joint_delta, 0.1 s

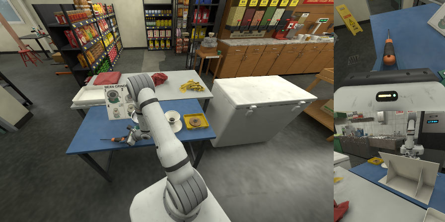R joints -2 51 126 125 59 2, 561 171 834, 50 71 -49, 82 -57 0, 31. Torso joints 521. Camera -4 110 1558, 64 -35 -68, -48 -88 0

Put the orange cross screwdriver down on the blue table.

R502508493495496499492
